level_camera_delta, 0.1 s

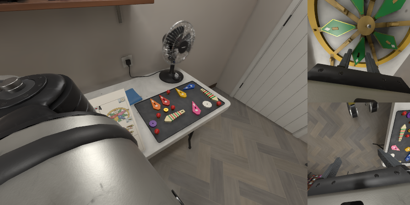R 338 129 56, 0 100 0, -66 0 75, 110. L -469 486 398, -1 100 0, -50 0 87, 41. Base. Head 49 46. Camera 1267, 0 72 70, 100 0 0

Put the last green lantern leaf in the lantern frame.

R500500500 L500503500500500500490 B500500500 E500500
